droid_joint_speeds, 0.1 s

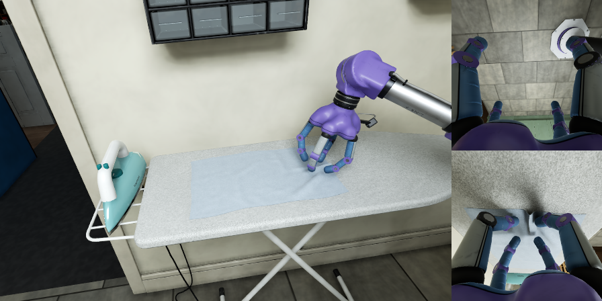R joints 17 37 95 90 -121 -47, 595 -436 904, 21 19 -96, -8 98 17, 54, tips 0 -36 179, 35 2 178, 0 38 179, -35 0 179. L joints -13 129 122 -81 69 -80, 444 406 1080, 0 0 -100, 0 -100 0, 195, tips 0 110 179, 110 0 179, 0 -110 179, -110 0 179. Camera 360 209 1357, 58 -63 -52, -76 -65 -7

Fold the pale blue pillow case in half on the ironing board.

[-0.02, 0.02, 0.00, 0.01, 0.02, -0.01, 0.77, 0.000, 0.010, -0.010, -0.010, 0.000, -0.010, 0.000, 0.000, 0.000, 0.014, 0.000, 0.000, -0.01, 0.01, 0.00, 0.01, -0.01, 0.00, 0.00, 0.000, 0.000, 0.000, 0.000, 0.000, 0.000, 0.000, 0.000, 0.000, 0.000, 0.000, 0.000]
